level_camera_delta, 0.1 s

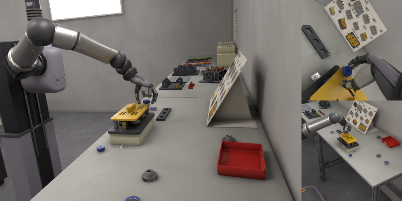R -39 264 1001, 0 100 0, 99 0 -11, 43, tips 11 10 104, 20 66 105, 5 66 105, -8 34 55. Base. Camera 380, -2 25 97, 100 8 0

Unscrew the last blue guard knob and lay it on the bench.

R499500504500558500499t502502500i500500500m500500500r500500499 B500500500
